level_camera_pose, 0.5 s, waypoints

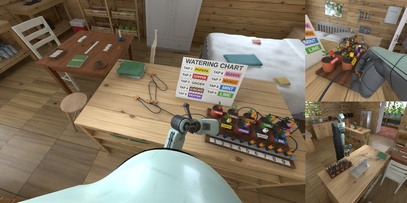R 328 651 328, 37 85 38, 92 -28 -27, 1, tips 23 41 129, 25 68 131, 8 55 76, -13 52 67. Base. Camera 1575, 0 79 61, 100 0 0
R582663332537585538592472473001t500500500i500500500m500500500r500500500 B500500500

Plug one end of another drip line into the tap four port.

R585660329549575545582479447000t502511495i502490495r500499500
